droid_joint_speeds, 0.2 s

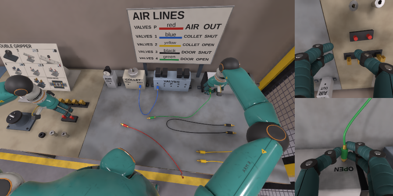R joints 75 64 -65 63 -92 78 103, 588 -411 55, 15 2 -99, -3 100 1, 6, tips 0 -11 144, 12 10 146, -12 12 146. L joints 76 95 -58 127 -78 85 132, 350 320 156, 8 -1 -100, 16 99 0, 40, tips 0 29 145, 12 -28 147, -12 -28 146. Torso joints 488. Base. Camera 106 -171 732, 51 14 -85, 13 -99 -8

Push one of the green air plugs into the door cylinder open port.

[0.00, 0.00, 0.00, 0.00, 0.00, 0.00, 0.00, 1.00, 0.000, 0.000, 0.000, 0.000, 0.000, 0.000, 0.000, 0.000, 0.000, 0.00, 0.00, 0.00, 0.00, 0.00, 0.00, 0.00, 0.69, 0.000, 0.000, 0.000, 0.000, 0.000, 0.000, 0.000, 0.000, 0.000, 0.000, 0.000, 0.000, 0.00]
